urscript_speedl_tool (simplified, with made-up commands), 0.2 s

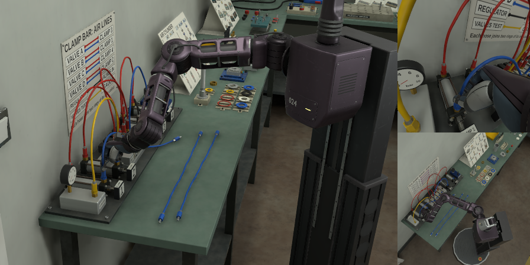R -257 823 1396, -44 86 -25, -51 -1 86, 0, tips 18 32 104, 14 45 104, 6 38 53, -8 36 47, -18 35 43. Base. Camera 924, 1 45 89, 100 -3 0

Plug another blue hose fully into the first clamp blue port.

speedl(in_tool([0.017, 0.000, -0.024, 0.00, -0.01, 0.00]), a=5)
rq_move(255)
set_thumb([-0.002, -0.009, 0.010])
set_index([-0.001, 0.011, 0.006])
set_middle([0.000, 0.000, 0.000])
set_ring([0.000, 0.000, 0.000])
set_little([0.000, 0.000, 0.000])
set_base([0.000, 0.000, 0.00])
